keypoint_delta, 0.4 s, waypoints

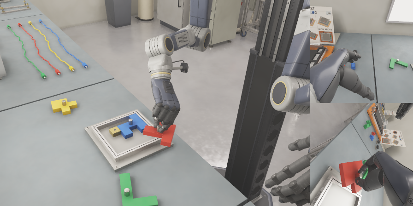R 20 543 683, -33 91 -23, 53 -2 -85, 3, tips 15 34 124, 16 58 126, 6 45 63, -10 42 56, -22 42 51. L 245 398 389, -45 81 39, 60 -5 80, 96, tips 15 12 123, 21 -106 124, 4 -106 125, -13 -107 122, -28 -104 102. Base. Camera 644, 1 56 83, 100 -1 0

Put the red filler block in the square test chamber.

R482499507497501524482501528t501512497i502488496r500500500l501499500 Lt500500500i500500500m500500500 B500500500
